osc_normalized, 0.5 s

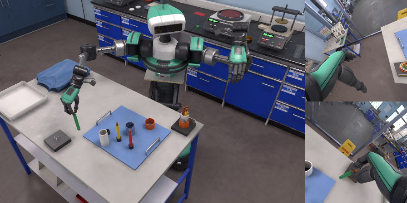R 643 -398 1027, 5 -2 -100, 93 -36 5, 2, tips 16 37 124, 23 55 125, 6 54 125, -10 41 57, -22 41 51. L 460 380 1245, 0 0 -100, -100 0 0, 96, tips 15 12 123, 21 -106 124, 4 -106 125, -13 -107 122, -28 -104 102. Base. Camera 1548 201 1932, -75 -14 -64, -19 98 0

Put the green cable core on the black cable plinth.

[0.209, -0.533, -0.025, 0.001, -0.011, -0.024, 1.00, 0.000, 0.000, 0.000, 0.000, 0.000, 0.000, 0.000, 0.000, 0.000, 0.002, 0.011, -0.005, -0.002, 0.006, -0.002, 0.000, 0.000, 0.000, 0.000, 0.000, 0.000, -1.00, 0.000, 0.000, 0.000, 0.000, 0.000, 0.000, 0.000, 0.000, 0.000, 0.000, 0.000, 0.000, 0.000, 0.000, 0.000, 0.000, 0.000, 0.000]
